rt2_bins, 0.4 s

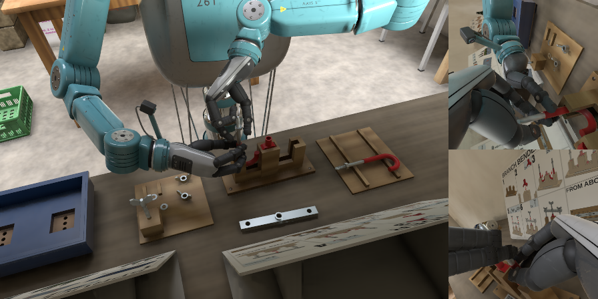R 431 -58 109, -37 89 -26, 92 39 0, 6, tips 15 36 125, 21 56 127, 5 57 125. L 423 -54 145, 69 14 -71, -19 98 0, 11, tips 15 -28 124, 16 -65 125, 6 -43 75. Base. Camera 856 -161 565, -68 12 -72, 24 97 -6

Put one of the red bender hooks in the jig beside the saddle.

0 128 128 124 128 128 128 255 128 128 128 128 128 128 128 128 128 128 128 124 128 128 128 225 128 128 128 128 128 128 128 128 128 128 128 128
